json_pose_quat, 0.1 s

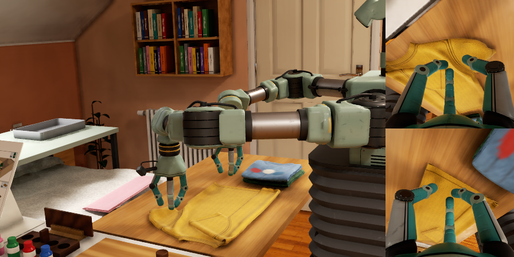R 553 -131 71, 3 0 -100, -100 0 -3, 24, tips 0 -36 147, 10 6 146, -10 6 147. L 582 213 71, 2 0 -100, 100 0 2, 24, tips 0 36 147, 10 -6 147, -10 -6 147. Base. Camera -105 1273 558, 48 -85 -21, -87 -49 -5
{"right": {"position": [0.553, -0.131, 0.071], "rotation": [0.008, -0.707, 0.707, -0.011], "gripper": 0.024, "thumb": [0.000, -0.036, 0.147], "index": [0.010, 0.006, 0.146], "middle": [-0.010, 0.006, 0.147]}, "left": {"position": [0.582, 0.213, 0.071], "rotation": [0.009, 0.708, 0.706, 0.009], "gripper": 0.024, "thumb": [0.000, 0.036, 0.147], "index": [0.010, -0.006, 0.147], "middle": [-0.010, -0.006, 0.147]}, "base": [0.000, 0.000, 0.000]}

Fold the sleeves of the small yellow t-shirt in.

{"right": {"position": [0.579, -0.130, 0.055], "rotation": [0.002, -0.707, 0.707, -0.004], "gripper": 0.023, "index": [0.011, 0.006, 0.147], "middle": [-0.011, 0.006, 0.147]}, "left": {"position": [0.613, 0.210, 0.055], "rotation": [0.002, 0.708, 0.706, 0.004], "gripper": 0.023}}
